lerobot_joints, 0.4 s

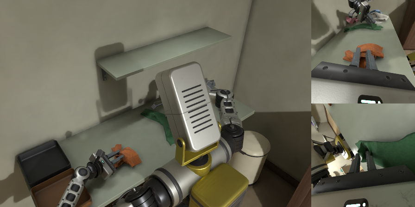R joints 82 52 -86 86 -47 105 -17, 366 -211 32, -63 43 -64, 53 -36 -77, 18. L joints 44 72 -58 124 136 -32 87, 380 102 60, 20 -94 -28, -91 -8 -40, 17. Torso joints 224. Base. Camera -303 468 917, 61 -52 -60, -65 -76 0
{"right_j1.pos": 82.3, "right_j2.pos": 51.7, "right_j3.pos": -86.4, "right_j4.pos": 85.6, "right_j5.pos": -47.4, "right_j6.pos": 104.8, "right_j7.pos": -16.9, "right_grip.pos": 17, "left_j1.pos": 44.5, "left_j2.pos": 72.0, "left_j3.pos": -58.1, "left_j4.pos": 123.9, "left_j5.pos": 136.1, "left_j6.pos": -31.7, "left_j7.pos": 86.7, "left_grip.pos": 16, "t1.pos": 224.0, "forward.pos": 0.0, "left.pos": 0.0, "turn_left.pos": 0.0}

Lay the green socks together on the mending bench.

{"right_j1.pos": 82.9, "right_j2.pos": 51.7, "right_j3.pos": -86.0, "right_j4.pos": 85.5, "right_j5.pos": -46.8, "right_j6.pos": 105.5, "right_j7.pos": -16.3, "right_grip.pos": 22, "left_j1.pos": 44.5, "left_j2.pos": 71.9, "left_j3.pos": -58.1, "left_j4.pos": 123.9, "left_j5.pos": 136.1, "left_j6.pos": -31.7, "left_j7.pos": 86.7, "left_grip.pos": 16, "t1.pos": 224.0, "forward.pos": 0.0, "left.pos": 0.0, "turn_left.pos": 0.0}
